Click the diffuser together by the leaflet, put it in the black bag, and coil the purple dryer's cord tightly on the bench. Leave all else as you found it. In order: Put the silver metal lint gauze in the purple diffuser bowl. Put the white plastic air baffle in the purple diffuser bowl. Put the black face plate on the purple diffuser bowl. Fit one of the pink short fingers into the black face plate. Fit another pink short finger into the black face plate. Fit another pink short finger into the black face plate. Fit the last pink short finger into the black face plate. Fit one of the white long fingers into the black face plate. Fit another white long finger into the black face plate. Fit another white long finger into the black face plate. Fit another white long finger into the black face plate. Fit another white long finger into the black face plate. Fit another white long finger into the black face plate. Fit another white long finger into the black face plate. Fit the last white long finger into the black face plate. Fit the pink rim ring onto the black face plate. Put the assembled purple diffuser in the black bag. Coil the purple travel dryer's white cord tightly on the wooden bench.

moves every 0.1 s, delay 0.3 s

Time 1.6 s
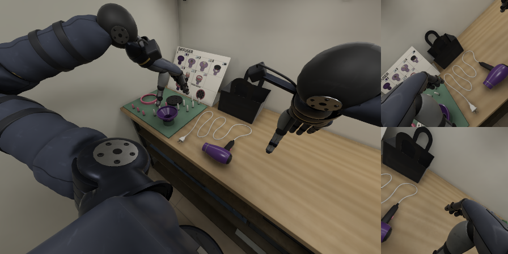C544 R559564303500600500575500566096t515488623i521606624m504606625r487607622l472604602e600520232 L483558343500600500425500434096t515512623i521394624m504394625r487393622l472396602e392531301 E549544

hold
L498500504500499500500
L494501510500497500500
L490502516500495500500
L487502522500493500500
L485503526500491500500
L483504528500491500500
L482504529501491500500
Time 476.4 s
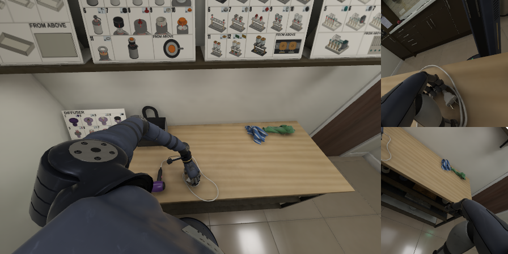C549 R635640207500600500512500599096t515488623i521606624m504606625r487607622l472604602e616518165 L497707319494600495447501585069t515495625i521412625m504411625r488417621l473415609e443597332 E537549

L499501499500519501500
L499501499500515501500
L499501500501508501500i500501500m501500500
hold
Ll500501500
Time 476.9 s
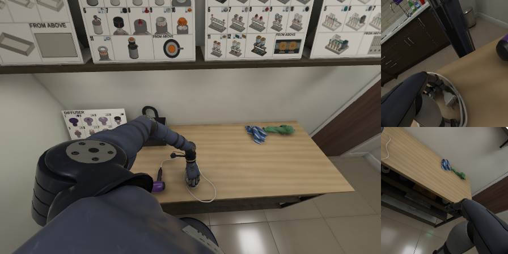C549 R635640207500600500512500599096t515488623i521606624m504606625r487607622l472604602e616518165 L496707319493600497479501598067t515494625i521413625m503412625r488417621l473415609e452597333 E537549

hold
L500502501500502500500i500501500
L500501501500505500500
L499501501500510500500
L499501502501515500500t500499500r500501500
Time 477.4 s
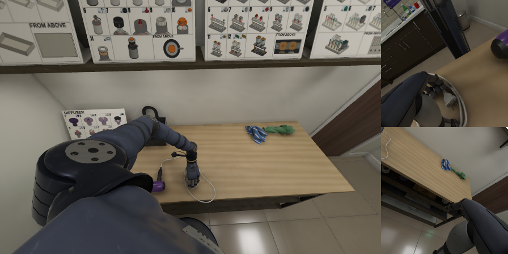C549 R635640207500600500512500599096t515488623i521606624m504606625r487607622l472604602e616518165 L496707319492600498484501599067t515494625i521413625m504412625r488417621l473416609e454597333 E537549

L499502502501518500500
L499502503501519500500
L498501503500519500500
L498501504500519501500
L498501504501519501500
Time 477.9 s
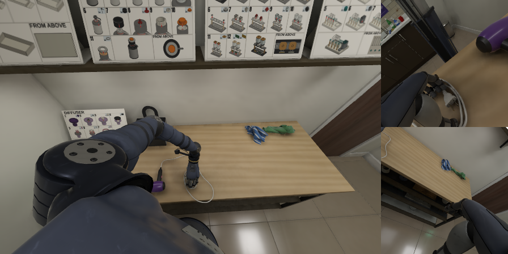C549 R635640207500600500512500599096t515488623i521606624m504606625r487607622l472604602e616518165 L496707320493600500505501600066t515493625i521414625m504412625r488418621l473416609e459598333 E537549

L498501504501519500500
L498502504501519500500
L499501504501519500500
L498501504501519500500
L498502504500519500500
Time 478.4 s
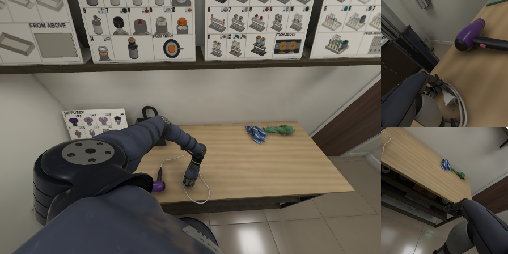C549 R635640207500600500512500599096t515488623i521606624m504606625r487607622l472604602e616518165 L495707322493600502543501590066t516493625i521414625m504412625r488418621l473416609e466597332 E537549

L498501504500519500500
L498501505501519500500
L499501504501520500500
L499501504501519500500
L498501504500519500500
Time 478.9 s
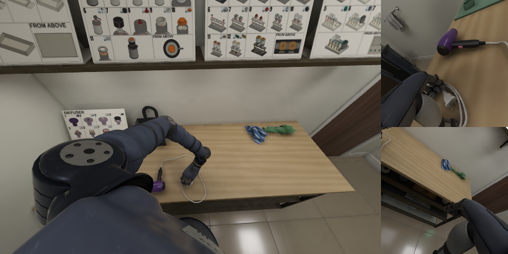C549 R635640207500600500512500599096t515488623i521606624m504606625r487607622l472604602e616518165 L494707324494600505572501570065t516493625i521414625m504412625r488418621l473416609e472597332 E537549

L498502504500519499500
L499501503500519499500
L499501503501519500500i500501501
L499501502501519500500
L499501502500519499500i500501500
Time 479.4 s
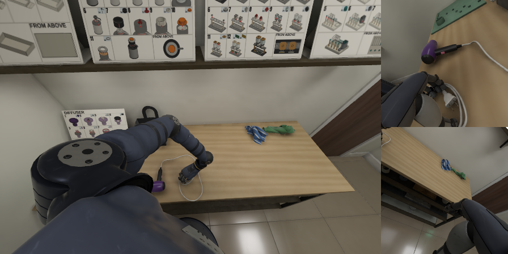C549 R635640207500600500512500599096t515488623i521606624m504606625r487607622l472604602e615518165 L494707326496600506592501539065t516493625i521414625m504412625r488418621l473416609e476596332 E537549

L499502502500516499500
hold
hold
hold
L500501501500502500500
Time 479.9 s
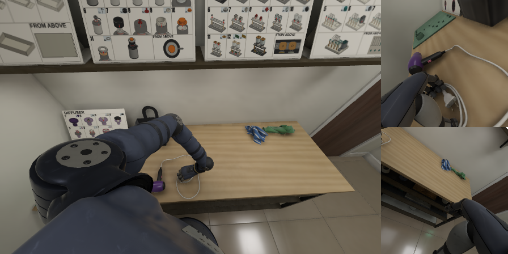C549 R635640207500600500512500599096t515488623i521606624m504606625r487607622l472604602e616518165 L493707327499600507600501509065t516493625i521414625m504413625r488418621l473416609e479594332 E537549

L500501501500506499500l500501500
L500502501500510499500
L500502501501514499500
L500501501501517499500m500500501
L499501502500518499500
L499501502500518500500r500501500
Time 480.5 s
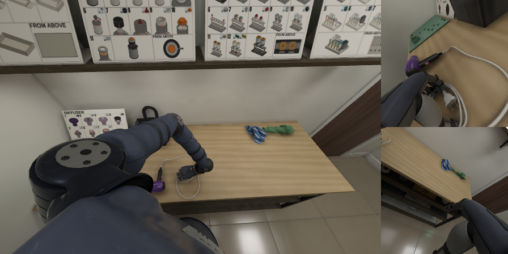C549 R635640207500600500512500599096t515488623i521606624m504606625r487607622l472604602e616518165 L493707327499600507600501500065t516493625i520414625m504413625r488418621l473417609e480593332 E537549

L500502502500518500500t499499500i500501500
L500501502500519499500
L500501502500519499500
L500501501500518499500
L500501501500518499500r500501500
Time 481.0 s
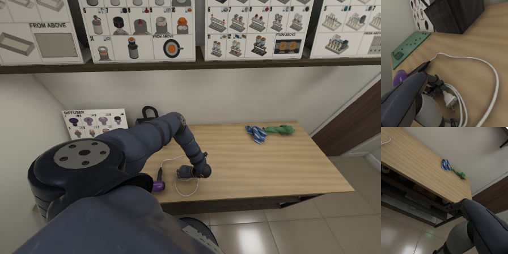C549 R635640207500600500512500599096t515488623i521606624m504606625r487607622l472604602e616518165 L493707327501600508595501467064t516493625i521415625m503414625r488419621l473417609e482592332 E537549

L499502502500519500500
L499501502500519500500
L500501502500518499500t500499500i500501500l500501500
L499501502500518499500
L499502501499518499500m500499500
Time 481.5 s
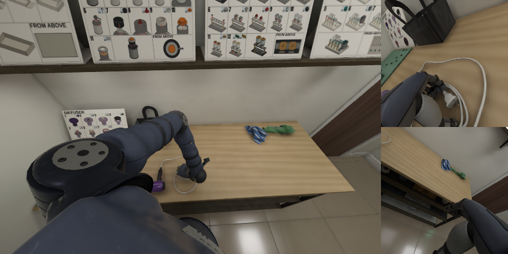C549 R635640207500600500512500599096t515488623i521606624m504606625r487607622l472604602e616518165 L493707328504600507577501437063t515492625i521415625m503414625r488420621l473417609e484590332 E537549

L499502501499518500500
L500501501500518500500m501499500
L500501502500519499500r500501500
L500501502500519499500
L500501501500518499500
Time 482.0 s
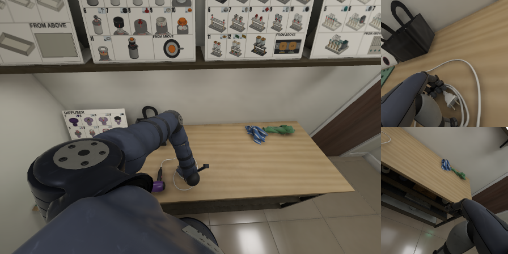C549 R635640207500600500512500599096t515488623i521606624m504606625r487607622l472604602e616518165 L493707329506600504552501414062t515492625i520415625m503415625r488420621l472418609e478591334 E537549

L500501500499516499500
L500501500499512500500
L501501501499506501500
hold
hold
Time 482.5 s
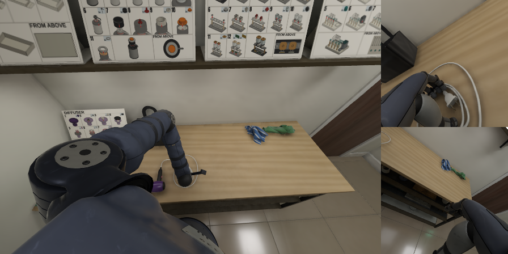C549 R635640207500600500512500599096t515488623i521606624m504606625r487607622l472604602e616518165 L493707329507600502521501402062t515491625i520415625m504415625r488421622l472418609e471592335 E537549

hold
hold
L501500500t500498500i501502500
Lt500493499i501504500m500501500e496501500
L501498500t500488499i500507500m500503500
L500496500t500489499i500507500m500504500r500502500l500502500
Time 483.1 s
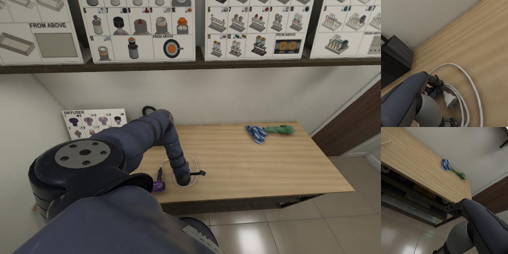C549 R635640207500600500512500599096t515488623i521606624m504606625r487607622l472604602e616518165 L493707329506600502515501401061t515491625i520416625m504415625r488421622l472418609e469591335 E537549

L500493500t500505500i500497500m500500501r500495500l501498500
L500492500
L500502500i500495500
Ll500498500
hold
